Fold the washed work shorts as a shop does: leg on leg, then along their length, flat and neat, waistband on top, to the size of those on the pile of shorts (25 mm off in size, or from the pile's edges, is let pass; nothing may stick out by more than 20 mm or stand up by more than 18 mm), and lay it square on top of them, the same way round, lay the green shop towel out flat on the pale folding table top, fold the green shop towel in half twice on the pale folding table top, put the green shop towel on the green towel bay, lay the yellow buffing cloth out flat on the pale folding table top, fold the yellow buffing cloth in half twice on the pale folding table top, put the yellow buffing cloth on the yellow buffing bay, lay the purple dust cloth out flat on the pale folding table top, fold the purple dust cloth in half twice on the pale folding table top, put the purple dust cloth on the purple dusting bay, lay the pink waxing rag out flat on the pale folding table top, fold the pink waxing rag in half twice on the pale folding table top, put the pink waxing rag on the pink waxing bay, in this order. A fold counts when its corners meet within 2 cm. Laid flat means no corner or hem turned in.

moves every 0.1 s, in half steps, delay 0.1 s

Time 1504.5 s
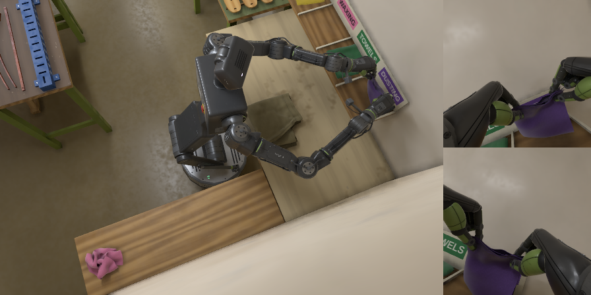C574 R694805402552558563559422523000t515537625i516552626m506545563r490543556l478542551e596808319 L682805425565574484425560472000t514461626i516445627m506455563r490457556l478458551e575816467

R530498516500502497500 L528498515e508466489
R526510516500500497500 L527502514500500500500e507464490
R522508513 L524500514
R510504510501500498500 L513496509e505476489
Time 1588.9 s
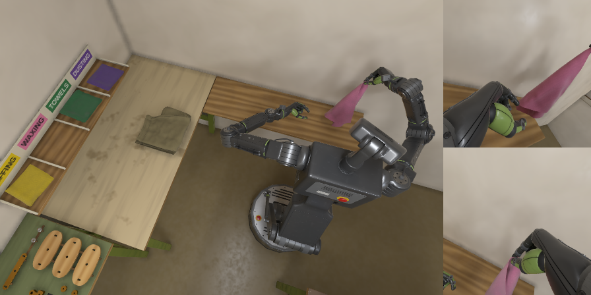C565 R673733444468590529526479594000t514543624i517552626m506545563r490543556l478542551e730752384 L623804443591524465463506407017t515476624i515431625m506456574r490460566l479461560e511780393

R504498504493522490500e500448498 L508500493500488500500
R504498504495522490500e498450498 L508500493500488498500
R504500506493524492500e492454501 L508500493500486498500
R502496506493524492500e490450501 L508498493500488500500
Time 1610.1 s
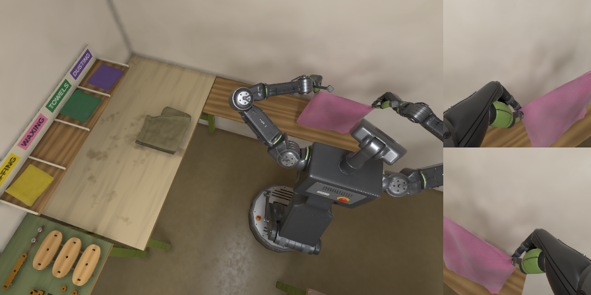C565 R689755425469592522519483597000t513543624i517552626m506545563r490543556l478542551e754728337 L622755446538593501461517410000t514460625i517450625m506455562r490457556l478458551e520710401

B501513526
B501517533
B500520538
B500522545
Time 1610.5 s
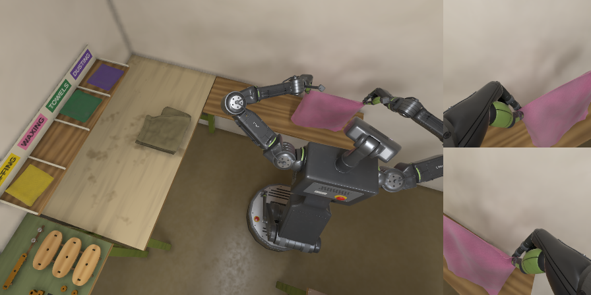C565 R677755432467592520512483598000t513543624i517552626m506545563r490543556l478542551e748728349 L609755447537593504468517407000t514460625i517450625m506455562r490457556l478458551e510710395

B500525551
B501528557
B501530560
R496498498 B500533566
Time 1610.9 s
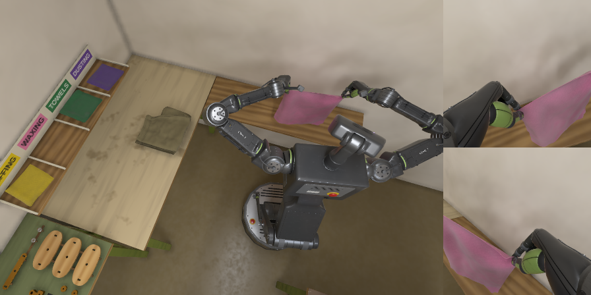C565 R647755443464592514495483598000t513543624i517552626m506545563r490543556l478542551e728728376 L577755446536593511484517403000t514460625i517450625m506455562r490457556l478458551e486710375

B500535571
L496498494 B500536574
B500538577
B500540580
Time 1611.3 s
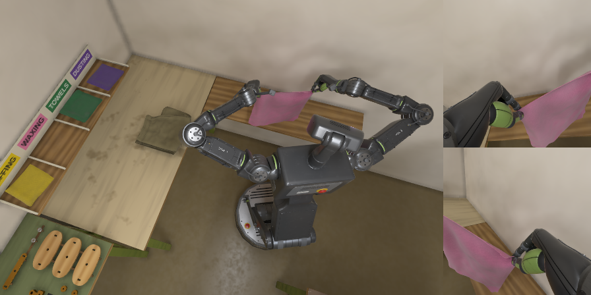C565 R613756449463592507477483596000t513543624i517552626m506545563r490543556l478542551e709728396 L543755440534593517503517401000t514460625i517450625m506455562r490457556l478458551e470710356

B499541582
B499542584
B500542584
B500542586
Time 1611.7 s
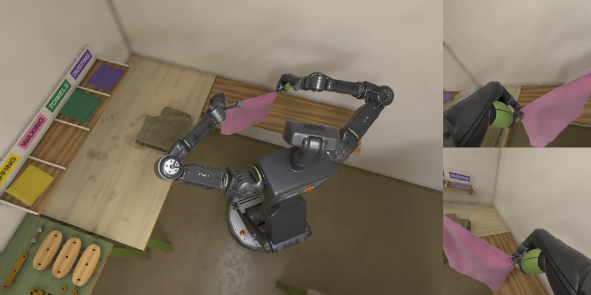C565 R562755446462592497451483586000t513543624i517552626m506545563r490543556l478542551e663728424 L497755418528593525529517406000t514460625i517450625m506455562r490457556l478458551e448710313

B499542586
B499542584
B500541581
B500539580
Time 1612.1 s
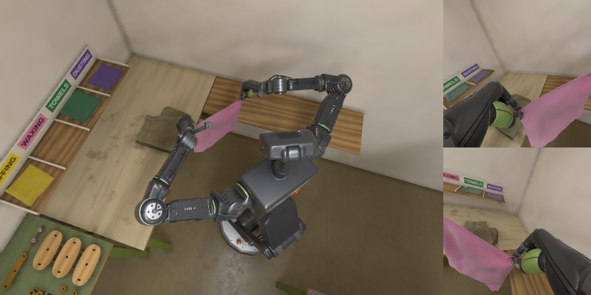C565 R521756433464592488433483573000t513543624i517552626m506545563r490543556l478542551e631728433 L465755392521593531550517415000t514460625i517450625m506455562r490457556l478458551e441710283

B499539579
B499537576
B500536572
B501533567
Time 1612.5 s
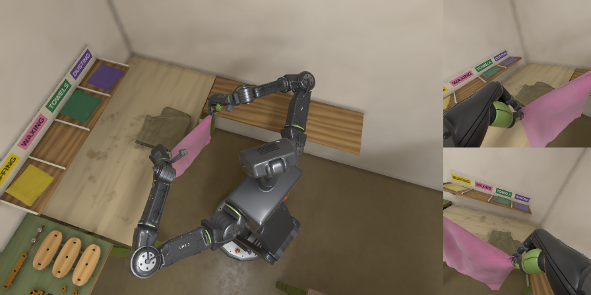C565 R480755408468593479417483553000t513543624i517551626m506545563r490543556l478542551e581728436 L436755352513593536570517431000t514460625i517450625m506455562r490457556l478458551e442710237

B501531563
B500529558
B500527553
B500523547
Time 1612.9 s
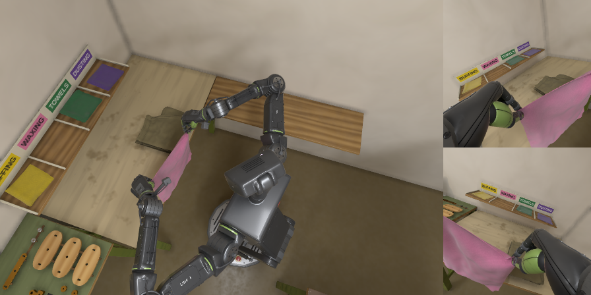C565 R458755386472593474409483538000t513543624i517551626m506545563r490543556l478542551e557728432 L424755325507593537581517443000t514460625i517450625m506455562r490457556l478458551e447710216

B501520541
B501517535
B500513527
B500510521
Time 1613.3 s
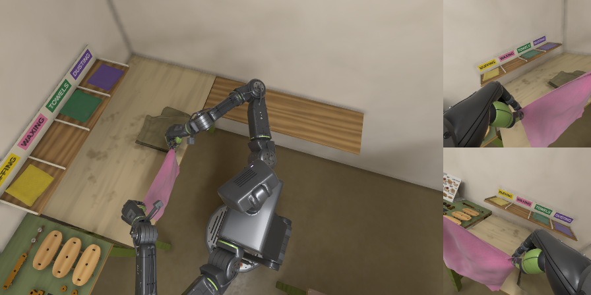C565 R442755366476593471405483525000t513543624i517551625m506545563r490543556l478542551e533728424 L417755300501593538588517455000t514460625i517450625m506455562r490457556l478458551e456710195

B501507514
B501504507
hold
L502498502
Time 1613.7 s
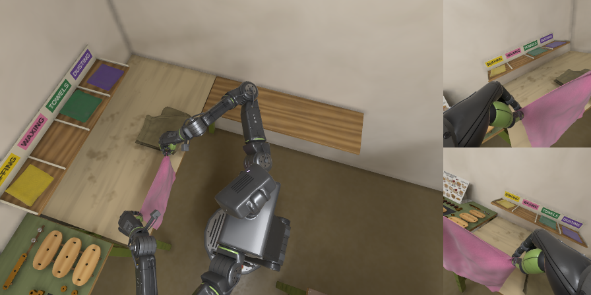C565 R439755360477593470404483522000t513543624i517551625m506545563r490543556l478542551e529728423 L416755294500593538589517458000t514460625i517450625m506455562r490457556l478458551e458710191

hold
hold
hold
hold
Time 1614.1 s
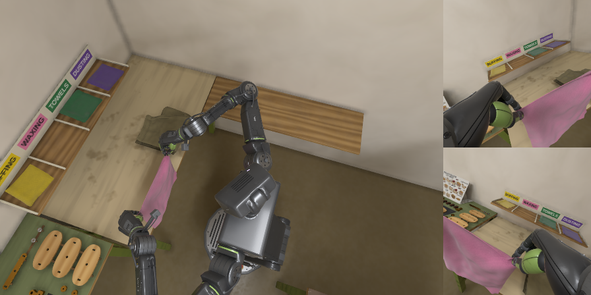C565 R439755361477592470404483522000t513543624i517551625m506545563r490543556l478542551e529728423 L416755294500593538589517458000t514460625i517450625m506455562r490457556l478458551e458710191

hold
hold
hold
hold
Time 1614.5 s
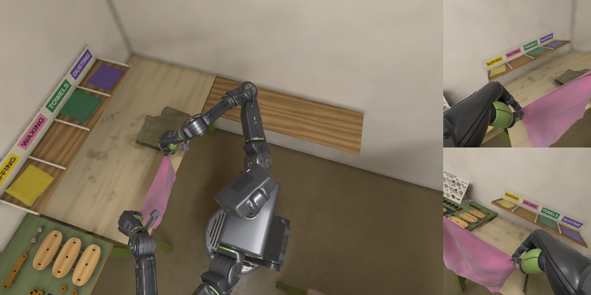C565 R439755361477592470404483522000t513543624i517551625m506545563r490543556l478542551e529728423 L416755294500593538589517458000t514460625i517450625m506455562r490457556l478458551e458710191

hold
hold
hold
hold
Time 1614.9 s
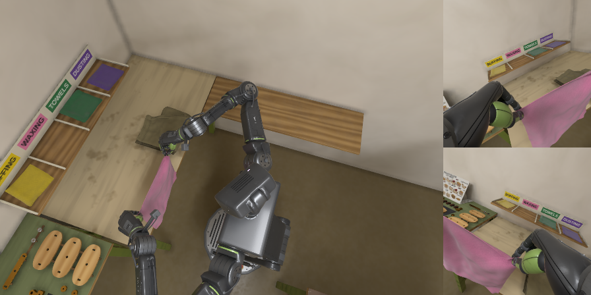C565 R439755361477592470404483522000t513543624i517551625m506545563r490543556l478542551e529728423 L416755294500593538589517458000t514460625i517450625m506455562r490457556l478458551e458710191

hold
hold
hold
hold
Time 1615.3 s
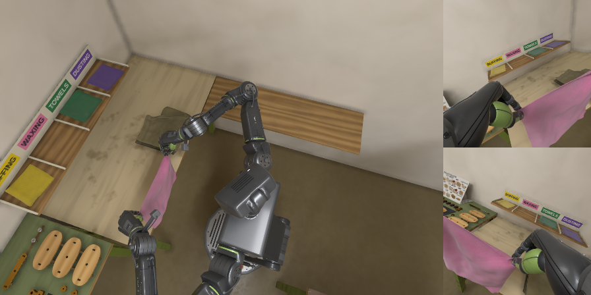C565 R439755361477592470404483522000t513543624i517551625m506545563r490543556l478542551e529728423 L416755294500593538589517458000t514460625i517450625m506455562r490457556l478458551e458710191

hold
R504510496496500498500 L504510496498500498500e492512499
R504522494492498497500 L508524493496498496500e486524497
R505534492488498495500 L509538489493498492500e482530497
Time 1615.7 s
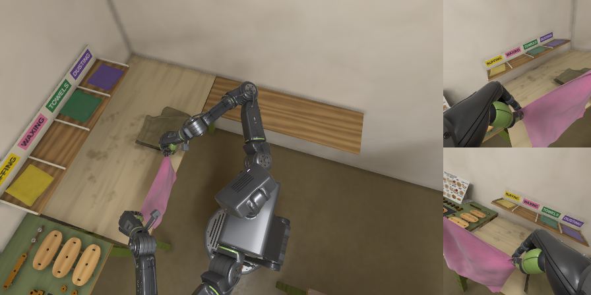C565 R439757360477592468404484522000t513543624i517551625m506545563r490543556l478542551e529729423 L416757294501593537589516458000t514460625i517450625m506455562r490457556l478458551e457711191

R505544490485498491500 L511546487491498491500
R507554490481496491500 L511554487491498491500
R509562491479496491500 L511562489491498491500e480528503
R512566495485498489500 L510566495491498489500e472534508
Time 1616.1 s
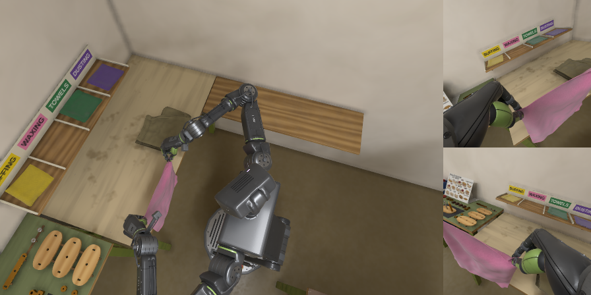C565 R440768358484589457403493521000t513543624i517551626m506545563r490543556l478542551e530733424 L418768291507595531591507459000t514460625i517450625m506455562r490457556l478458551e454716191

R510566499491498487500 L508566497491498487500
R508566497495500486500 L508564497493500486500
R506564498495500486500 L508566497493500486500
R506560498497500486500 L506562496495500488500
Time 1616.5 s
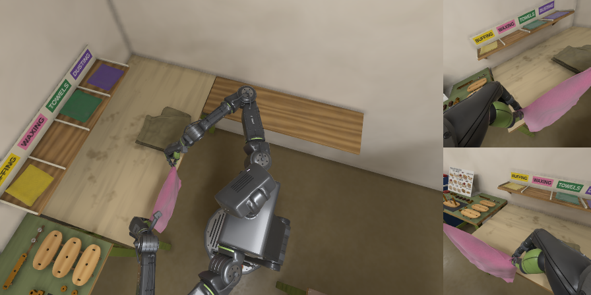C565 R442782357493587450402504521000t513543624i517552626m506545563r490543556l478542551e530739425 L420783290516595525591496459000t514460625i517450625m506455562r490457556l478458551e449722193

R504554500497500486500e484506499 L504556496495500490500e480530507
R504544498499500490500 L502544498495500490500
R504532498500500494500 L502530500497500492500
R504518498500500496500 L502516500
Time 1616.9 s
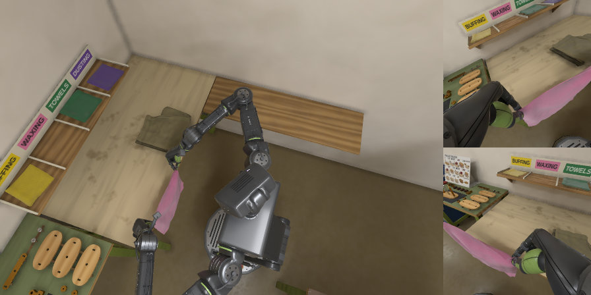C565 R443794357501586449403513520000t513543624i517552626m506545563r490543556l478542551e527741424 L421794290523595522591487460000t514460625i517450625m506455562r490457556l478458551e445727195

hold
hold
R502498500
hold
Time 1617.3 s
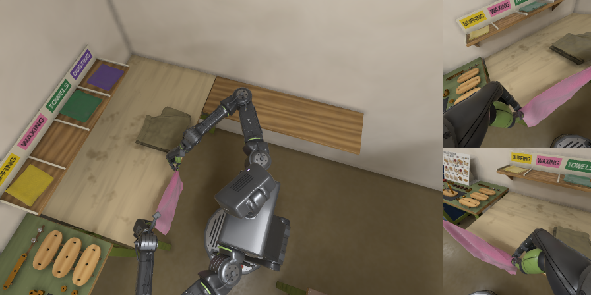C565 R443795357502586449403514520000t513543624i517552626m506545563r490543556l478542551e526742424 L421795290524595522590486460000t514460625i517450625m506455562r490457556l478458551e444727195

hold
hold
hold
L502496498
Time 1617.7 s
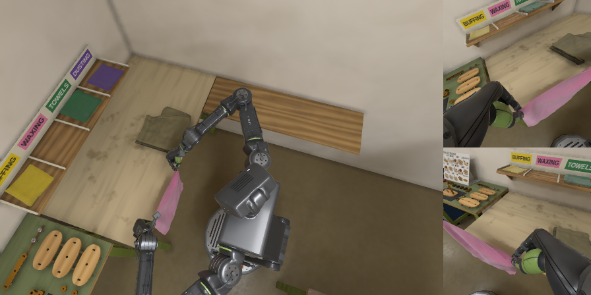C565 R443795357502586449403514520000t513543624i517552626m506545563r490543556l478542551e526742424 L421795290524595522590486460000t514460625i517450625m506455562r490457556l478458551e444727195

hold
hold
R500498498
hold
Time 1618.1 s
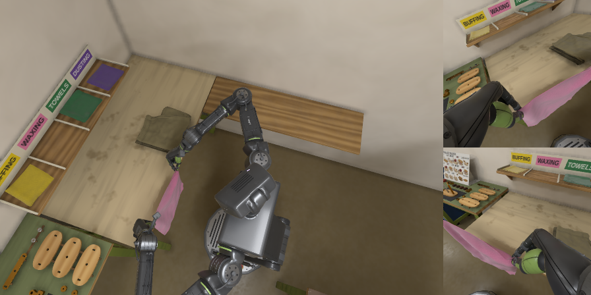C565 R443795357502586449403514520000t513543624i517552626m506545563r490543556l478542551e526742424 L421795290524595522590486460000t514460625i517450625m506455562r490457556l478458551e444727195

hold
R502504500e500506500 L502506500e498506502
R502518500e500520500 L502518500e498520502
R504534500e500534500 L502534498e498534502
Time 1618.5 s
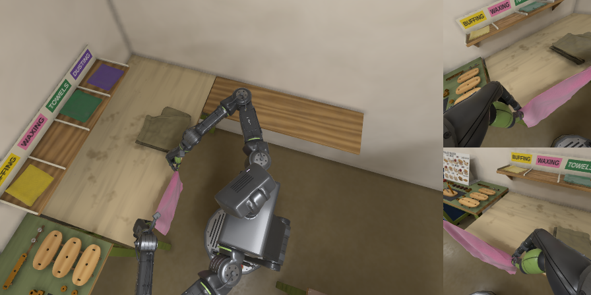C565 R443796357502586449403514520000t513543624i517552626m506545563r490543556l478542551e526742424 L421796290524595522590486460000t514460625i517450625m506455562r490457556l478458551e444728195

R504546500e498542500 L502546498e496542502
R502540500e498536500 L502540500e496538502
R500530500e498532500 L502530500e498532502
R500526498e498530500 L502526500e500530502
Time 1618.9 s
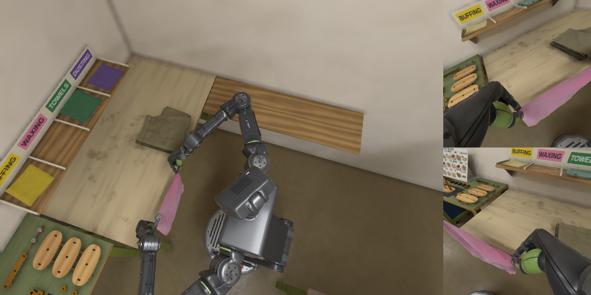C565 R443806357502586449403514520000t513543624i517552626m506545563r490543556l478542551e526750424 L421805290524595522590486460000t514460625i517450625m506455562r490457556l478458551e443736196

R502532498e498534500 L502532498e500534502
R502534498e500536500 L502534498e500536502
R502534500e500538500 L502534498e500538502
R502534500e500538500 L502534500e498538502
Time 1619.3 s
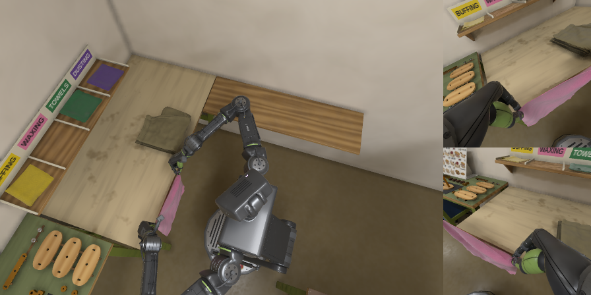C565 R443813357502586449403514520000t513543624i517552626m506545563r490543556l478542551e526757424 L421813290524595522590486460000t514460625i517450625m506455562r490457556l478458551e444743196

R502526500e500532500 L502528500e500532502
R502512500e500522500 Le502522500
hold
hold
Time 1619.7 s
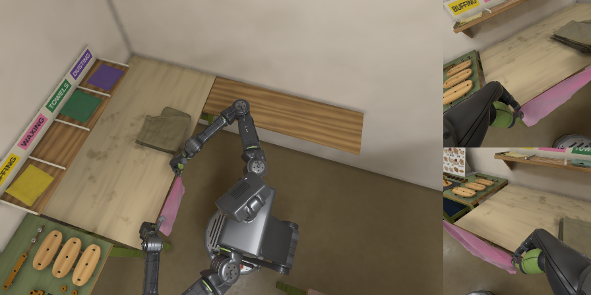C565 R443818357502586449403514520000t513543624i517552626m506545563r490543556l478542551e526764424 L421818290524595522590486460000t514460625i517450625m506455562r490457556l478458551e444750195

hold
hold
hold
hold
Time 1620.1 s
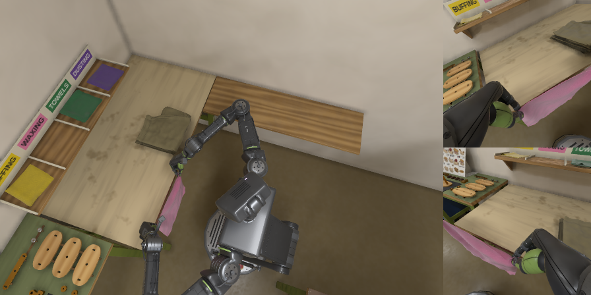C565 R443818357502586449403514520000t513543624i517552626m506545563r490543556l478542551e526764424 L421818290524595522590486460000t514460625i517450625m506455562r490457556l478458551e444750195

hold
hold
hold
R498512500 L496510500498500498500
R492526503500500498500 L492522503
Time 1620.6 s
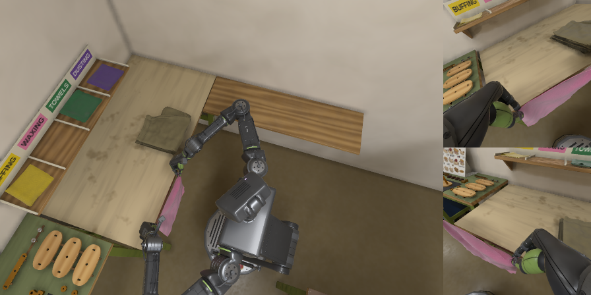C565 R443818357502586449403514520000t513543624i517552626m506545563r490543556l478542551e526764424 L421818290524595522590486460000t514460625i517450625m506455562r490457556l478458551e444750195

R486536507500500496500 L484534505498500496500
R482542507500500494500 L478542507498500496500
R476546508498500494500 L472546508498500496500
R466546508498500494500 L466546508498500494500
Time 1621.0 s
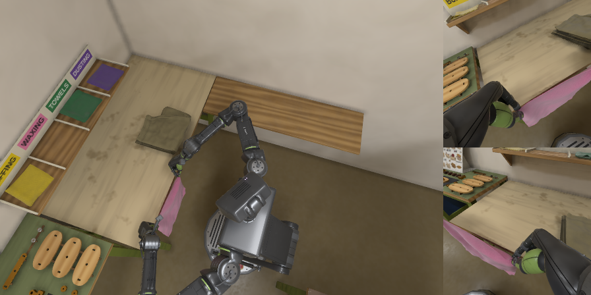C565 R440825358504586448404517520000t513543624i517552626m506545563r490543556l478542551e522767424 L417825291527594520590483460000t514460625i517450625m506455562r490457556l478458551e440752199

R460542509500500494500 L463542512498498494500
R457538511500500494500e453506485 L459536515496498494500e477506542
R451534515500502494500 L453530517496500494500
R447530517500502494500 L447522517498500494500
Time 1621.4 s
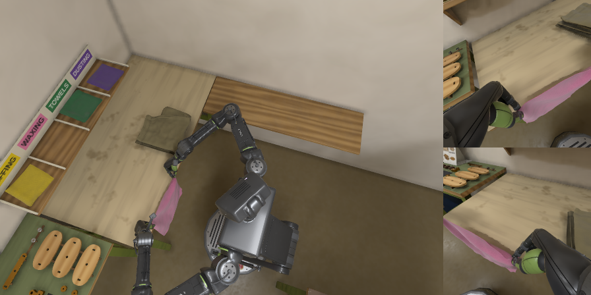C565 R430836361509584447405523520000t513543624i517552626m506545563r490543556l478542551e511770420 L408835294532593517589477461000t514460625i517450625m506455562r490457556l478458551e434756209

R445522518497500492500 L445520518498500494500
R443518518497500492500 L443522518498500494500
R443512518500500494500 L443520518498500494500
R445510518500500494500 L445516516498500494500
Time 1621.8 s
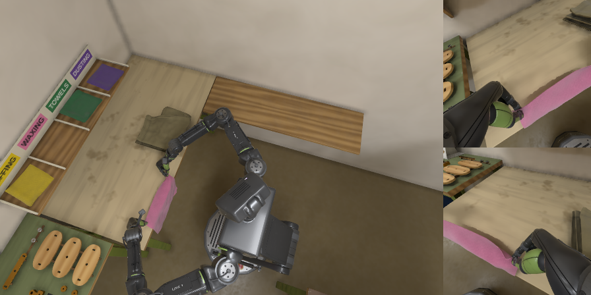C565 R419841364513583446406528519000t513543624i517552626m506545563r490543556l478542551e503773417 L397840298536592515588472461000t514460625i517450625m506455562r490457556l478458551e431759216

R447506517500502494500 L449510513498498494500e483520547
R451504517500502494500 L455506513498498494500
R463502512500500496500 L463502512498500496500
R474502508 L473500510
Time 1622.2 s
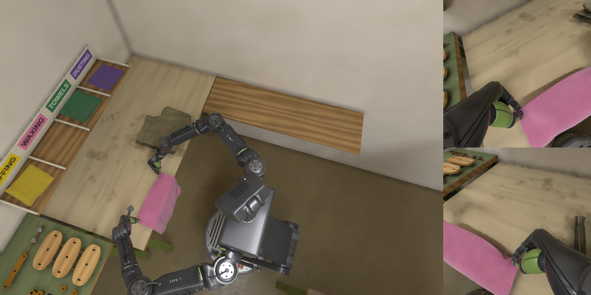C565 R408843368517582445408533520000t513543624i517552626m506545563r490543556l478542551e494776411 L386843301541590514586467462000t514460625i517450625m506455562r490457556l478458551e427764225

R486500503 L486496505
hold
R504496498500500500500
hold
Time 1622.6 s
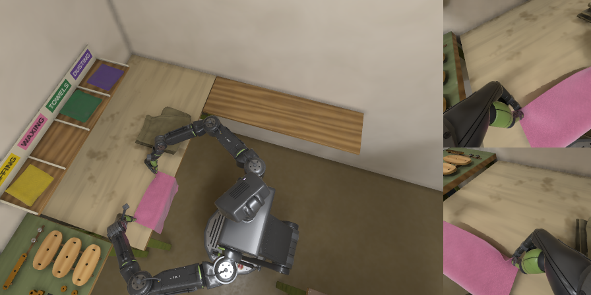C565 R404843369518581445408534519000t513543624i517552626m506545563r490543556l478542551e491778408 L382843303542590513586466462000t514460625i517450625m506455562r490457556l478458551e426766228

R502498500
hold
hold
B502500500
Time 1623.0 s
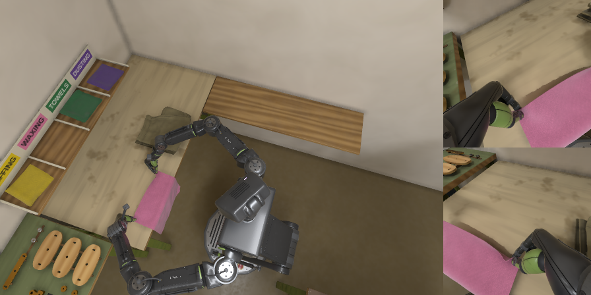C565 R404843369519581445408534519000t513543624i517552626m506545563r490543556l478542551e491778408 L382843303542590513586466462000t514460625i517450625m506455562r490457556l478458551e426766228

B509500500
B521500501
B532500502
R492504503500500498500 B541500502
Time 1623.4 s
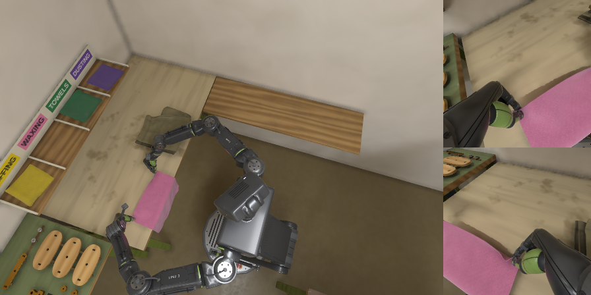C565 R399843371518582445408533519000t513543624i517552626m506545563r490543556l478542551e483778410 L377842304541590513586466462000t514460625i517450625m506455562r490457556l478458551e419766231

B546500502
R500498500 B547500502
B543500501
L508494497500500500500 B537500501
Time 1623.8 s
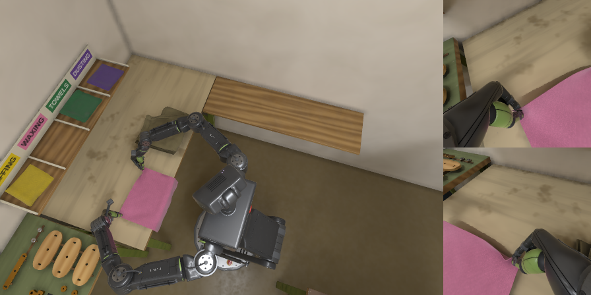C565 R381844376520581445408535519000t513543624i517552626m506545563r490543556l478542551e468778415 L360844309542590513586466463000t514460625i517450625m506455562r490457556l478458551e405766235

B526500501
B514500501
hold
hold
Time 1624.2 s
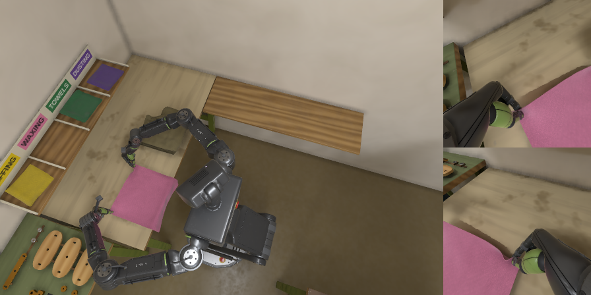C565 R370844379520581445408535518000t513543624i517552626m506545563r490543556l478542551e457778419 L348844313542590513586465463000t514460625i517450625m506455562r490457556l478458551e394765238

hold
hold
hold
hold
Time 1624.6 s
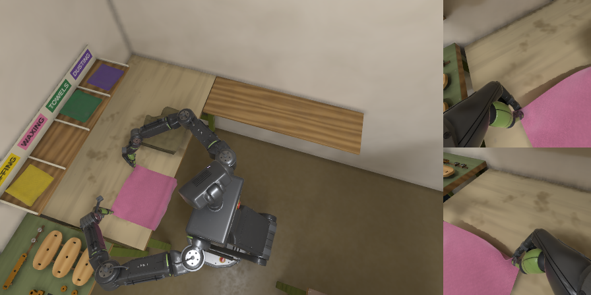C565 R371843379519581445408534518000t513543624i517552626m506545563r490543556l478542551e457778419 L349843312542590514586466463000t514460625i517450625m506455562r490457556l478458551e394766239

hold
hold
hold
hold
